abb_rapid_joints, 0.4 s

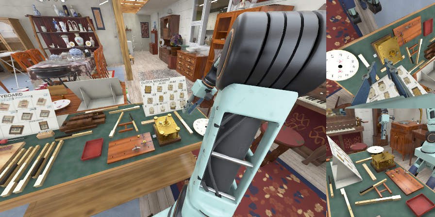R joints 49 10 7 100 23 72 -37, 419 -217 231, 26 28 -92, 18 92 34, 28. Torso joints 230. Base. Camera 1 103 603, 76 -30 -58, -37 -93 0
MoveAbsJ [49.1,9.5,6.7,100.1,22.6,72.0,-36.5], vmax, fine, tool0;
g_MoveTo 28.0;
Set_torso [230.1];
Set_base [0.0,0.0,0.0];

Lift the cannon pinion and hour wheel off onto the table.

MoveAbsJ [36.4,10.8,11.8,95.1,6.2,72.6,-21.6], vmax, fine, tool0;
Set_base [-0.2,0.0,0.0];
